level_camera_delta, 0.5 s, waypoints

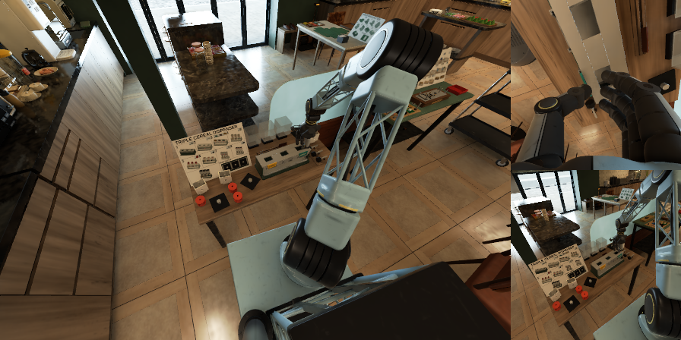R 300 765 769, 0 100 5, -2 -5 100, 14, tips 0 -20 176, 30 18 178, 0 18 178, -30 17 178. Base. Camera 937, 0 80 60, 100 0 0

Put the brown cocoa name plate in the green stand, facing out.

R481502529495569501499t500499500i500500500r500500500 B500500500
